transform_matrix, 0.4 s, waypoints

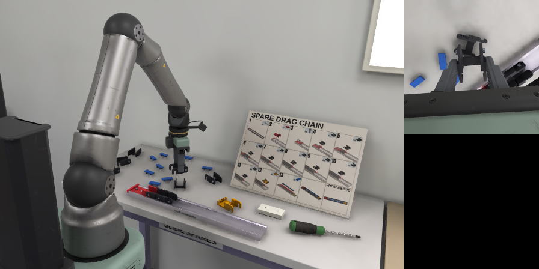R 495 41 89, 0 0 -100, -66 -75 0, 42. Base. Camera -469 -567 603, 83 45 -32, 48 -88 2
matrix: 0.752 -0.659 0.003 0.495 -0.659 -0.752 0.001 0.041 0.001 -0.003 -1.000 0.089; gripper: 0.042
base: 0.000 0.000 0.000

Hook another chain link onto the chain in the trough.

matrix: 0.358 -0.934 0.001 0.448 -0.934 -0.358 -0.004 0.012 0.004 0.001 -1.000 0.088; gripper: 0.032
